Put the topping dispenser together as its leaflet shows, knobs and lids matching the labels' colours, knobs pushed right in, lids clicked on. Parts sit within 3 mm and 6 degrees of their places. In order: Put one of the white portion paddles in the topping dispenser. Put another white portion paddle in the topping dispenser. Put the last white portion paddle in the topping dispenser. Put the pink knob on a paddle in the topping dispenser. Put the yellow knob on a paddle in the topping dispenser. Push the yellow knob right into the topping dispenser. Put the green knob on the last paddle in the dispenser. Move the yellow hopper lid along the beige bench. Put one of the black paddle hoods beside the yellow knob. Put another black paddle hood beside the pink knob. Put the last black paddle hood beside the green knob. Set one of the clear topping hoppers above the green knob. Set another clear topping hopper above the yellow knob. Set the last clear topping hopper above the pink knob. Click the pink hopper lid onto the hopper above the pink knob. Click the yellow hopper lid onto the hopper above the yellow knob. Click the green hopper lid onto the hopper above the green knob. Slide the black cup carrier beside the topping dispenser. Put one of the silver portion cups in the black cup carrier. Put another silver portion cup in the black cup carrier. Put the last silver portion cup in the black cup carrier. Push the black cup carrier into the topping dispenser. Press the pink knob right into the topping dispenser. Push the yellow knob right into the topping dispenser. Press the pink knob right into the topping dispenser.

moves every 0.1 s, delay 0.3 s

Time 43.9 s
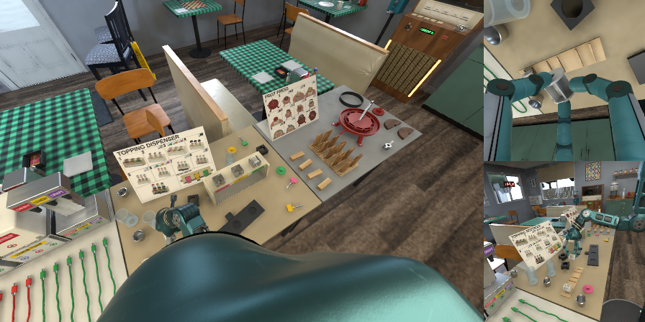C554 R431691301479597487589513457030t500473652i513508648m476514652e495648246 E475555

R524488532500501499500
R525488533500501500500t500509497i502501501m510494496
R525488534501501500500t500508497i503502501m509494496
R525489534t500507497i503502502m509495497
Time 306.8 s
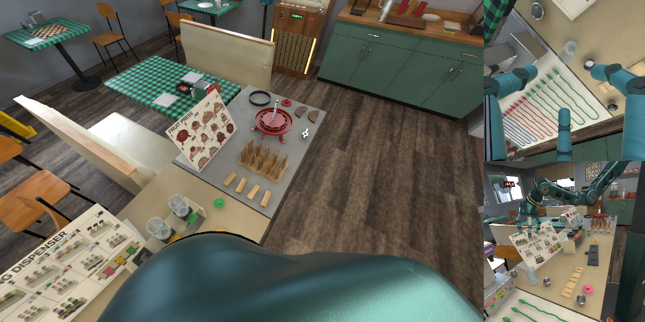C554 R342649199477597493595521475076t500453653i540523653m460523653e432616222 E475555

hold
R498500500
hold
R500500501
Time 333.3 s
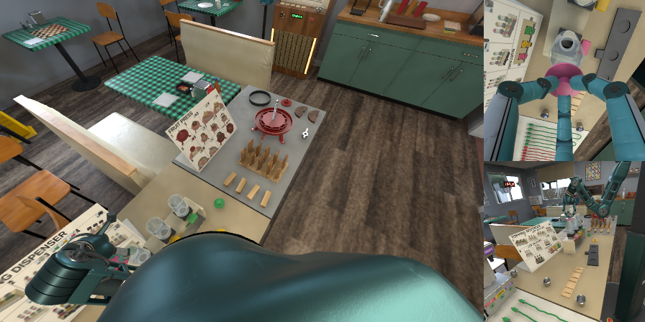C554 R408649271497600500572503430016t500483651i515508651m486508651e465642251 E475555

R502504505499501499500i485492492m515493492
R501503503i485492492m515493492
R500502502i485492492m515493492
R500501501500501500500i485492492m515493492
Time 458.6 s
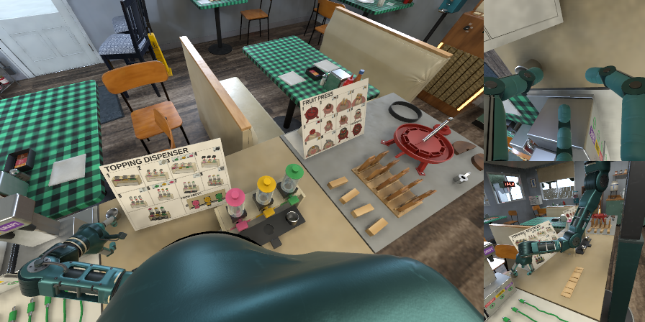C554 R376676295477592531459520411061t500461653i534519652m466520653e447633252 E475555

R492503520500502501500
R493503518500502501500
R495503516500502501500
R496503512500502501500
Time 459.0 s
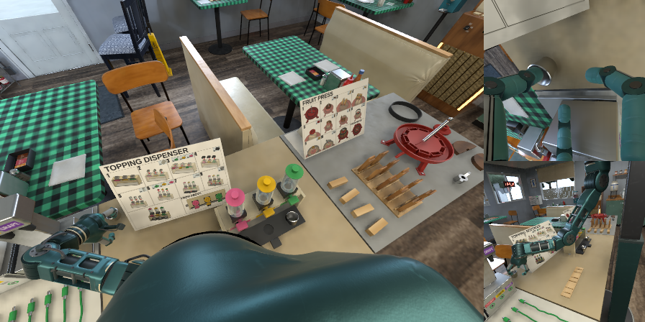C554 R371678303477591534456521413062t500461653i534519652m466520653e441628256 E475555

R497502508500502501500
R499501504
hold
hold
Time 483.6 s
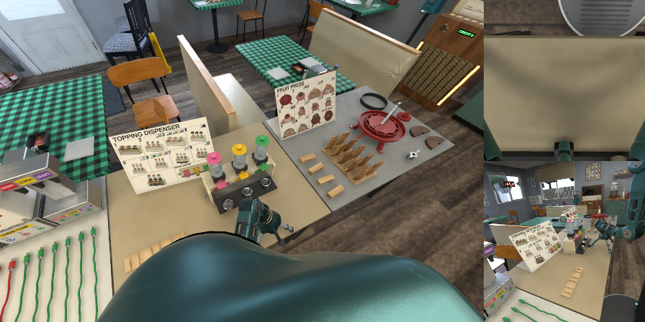C554 R526709307502600496400502507148t500391635i594554638m406554637e494648246 E475555

R498499506
R498500506
R498500506m498501499
R497500505
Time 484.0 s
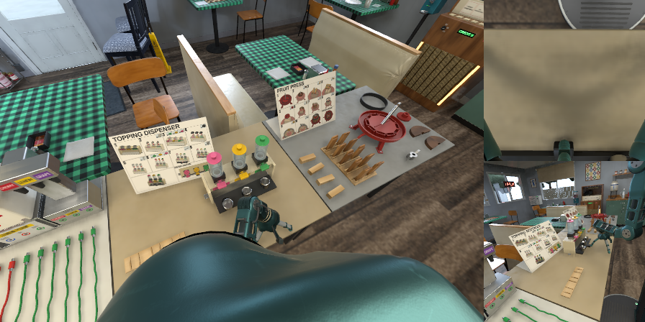C554 R525709309502600496400503507148t500391635i594554638m406554638e495648247 E475555

R497500505m498501498
R498500505
R498500504m498501498
R498500504
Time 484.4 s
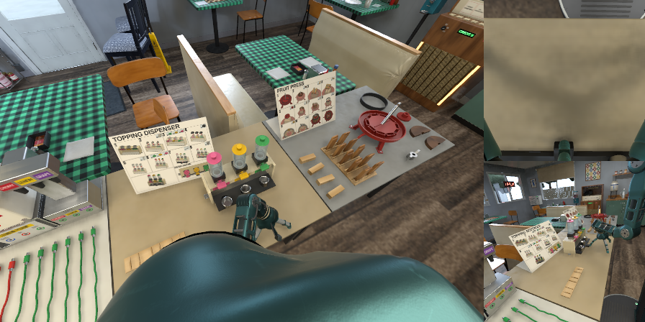C554 R523709311502600496400503507148t500391635i594554638m406554638e495648250 E475555

R498500503
hold
hold
Rm498501498
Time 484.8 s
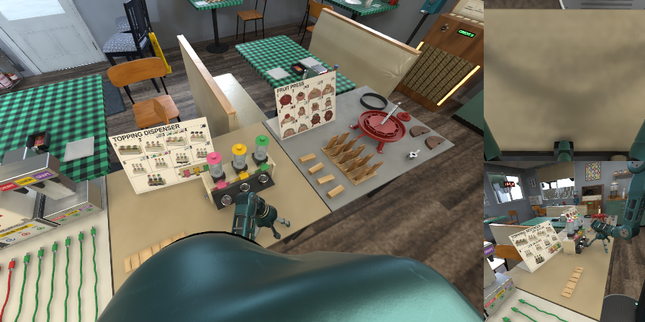C554 R523709313502600496400503507148t500391635i594554638m406555637e495647251 E475555

hold
hold
hold
hold
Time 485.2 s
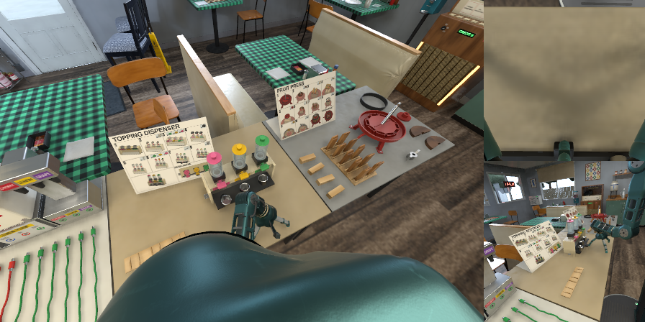C554 R522709313502600496400502507148t500391635i594554638m406555637e495647252 E475555

hold
hold
Rm499501499
hold
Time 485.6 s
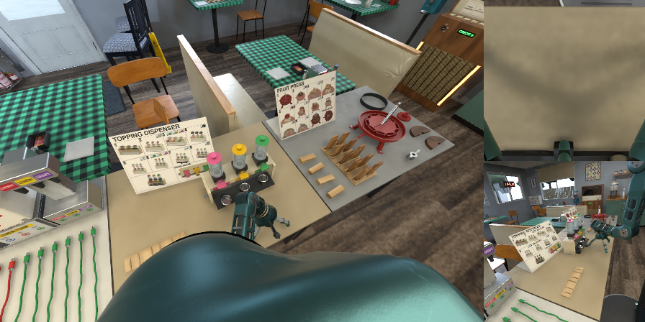C554 R522709313502600496400502507148t500391635i594554638m406554637e495647251 E475555

Rm499500500
hold
hold
hold
Rm499500499
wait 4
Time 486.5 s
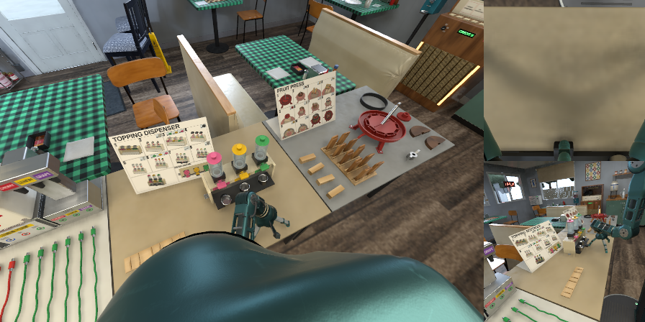C554 R522709313502600496400502507148t500391635i594554638m406554638e495647251 E475555

hold
Rm499501499
R499499501
R499499502
R499499505m499501498
R498500506
R497500506
R497501506m497502497
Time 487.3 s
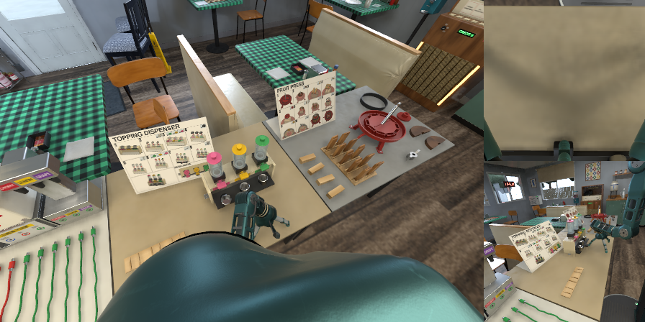C554 R522709314502600496400502507148t500391635i594554638m406554638e495647252 E475555

R497501506
R497500505m495503496
R498500505
R498500506m495503496
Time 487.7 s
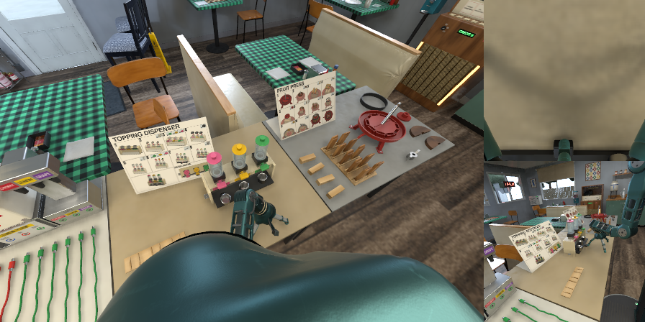C554 R521709316502600496400502507148t500391635i594554638m408553639e495647254 E475555

R498500507
R497499506
R497499506
R498500506m497502497
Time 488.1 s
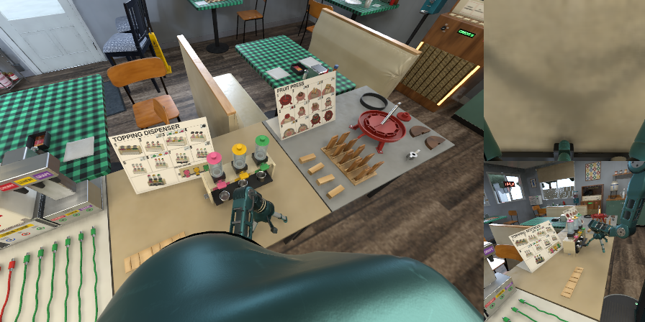C554 R520709318502600496400503507148t500391635i594554638m406554637e495647256 E475555

R498500505
R498500505
R498500504
R499500503
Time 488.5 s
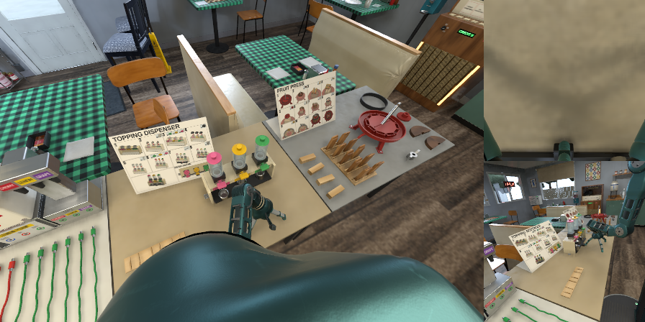C554 R519709321502600496400503507148t500391635i594554638m405555637e495647259 E475555

hold
hold
hold
hold
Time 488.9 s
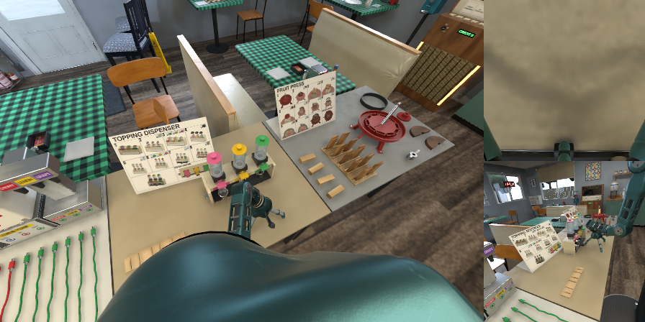C554 R519709323502600496400502507148t500391635i594554638m405555637e495646260 E475555

hold
Rm498501498
R499500501
R499500502
R499500503
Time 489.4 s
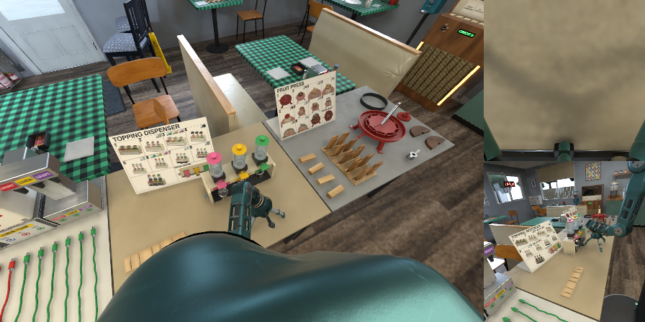C554 R519709323502600496400502507148t500391635i594554638m405555637e495646260 E475555

R499500503
R498500503
R498500503
R499500503
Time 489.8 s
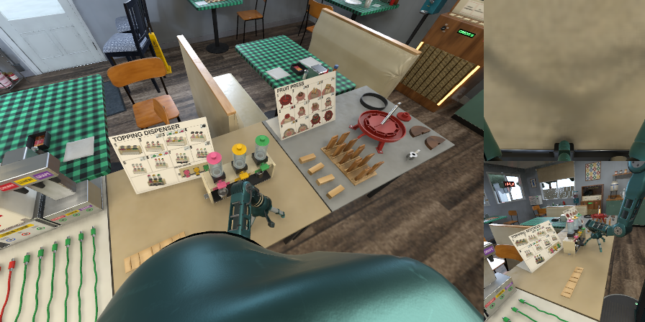C554 R518709323502600496400502507148t500391635i594554638m405555637e495646261 E475555

R500500503
R499500503
R499500503
Rm497502497
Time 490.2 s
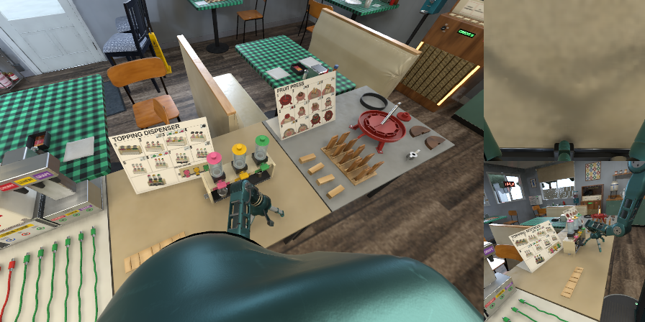C554 R518709324502600496400502507148t500391635i594554638m405555637e495646262 E475555

hold
hold
hold
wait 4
R500500499
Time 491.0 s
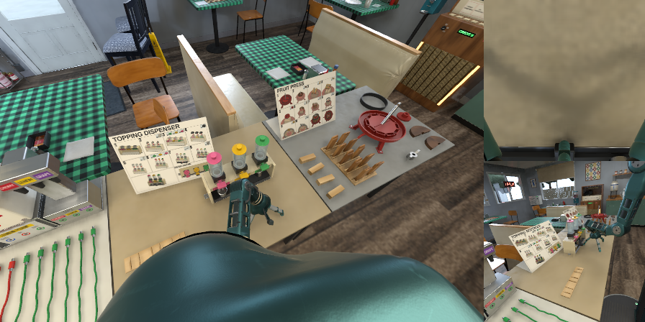C554 R517709325502600496400502507148t500391635i594554638m406555637e495646263 E475555

R500498498501500500500
R500496497501500501500m498501499
R501495496501500501500m499500500
R500494499502500501500
R498493502502500501500m502499501
R497495506
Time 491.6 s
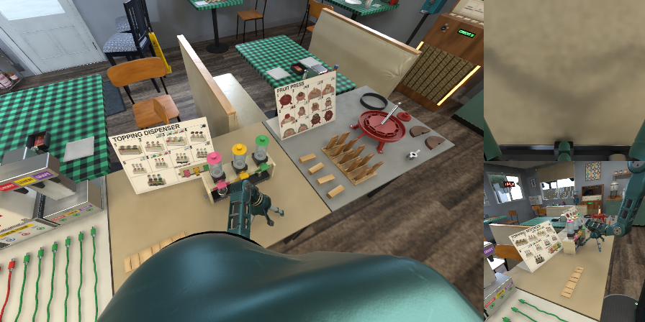C554 R518708324501600498400502507148t500391635i594554638m404555636e495646262 E475555

R496499509501500501500
R495501510502500501500
R495502510
R495502510501500500500
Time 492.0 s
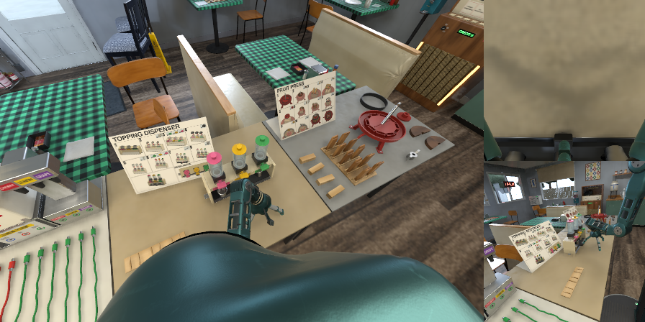C554 R517705326500600500400500507148t500391635i594554638m406554637e495646261 E475555

R495501509501500500500
R496501507501500501500
R497501505501500501500
R499501503
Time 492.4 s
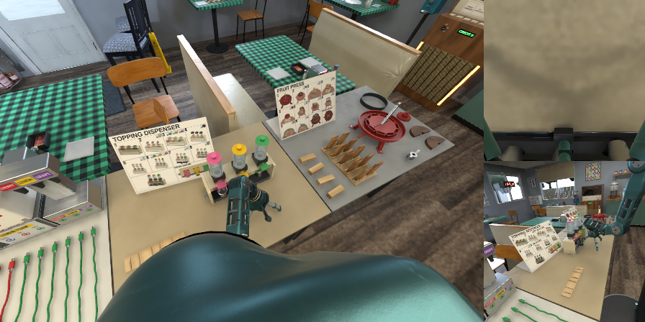C554 R514706330500600502400500507148t500391635i594554638m406554638e495646264 E475555

hold
hold
R500499501
R500500502
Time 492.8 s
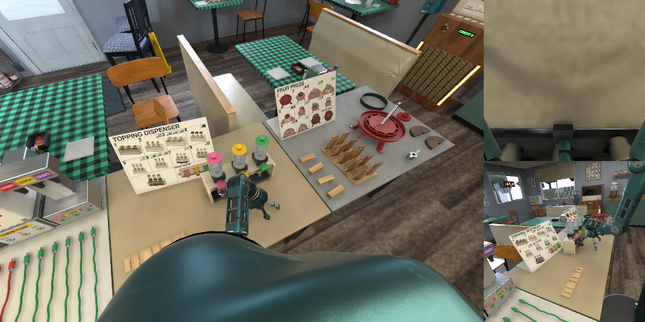C554 R513707332499600503400499507148t500391635i594554638m406554638e495645266 E475555

R500500503
R501500505
R500500505
R499500504
R499500503
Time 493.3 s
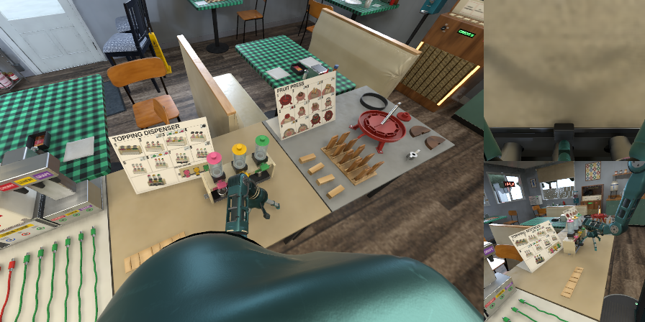C554 R514707333499600503400499507148t500391635i594554638m406554638e495645267 E475555

R499501503
R499501503
R499500503
R499500502
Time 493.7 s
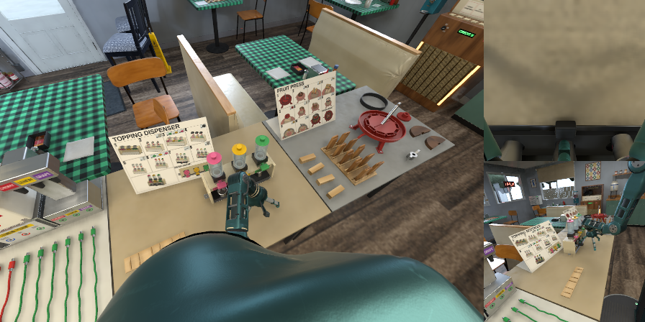C554 R513707335499600503400499507148t500391635i594554638m406554638e495645269 E475555

R499500502
R499500502
R499500502
R499500502
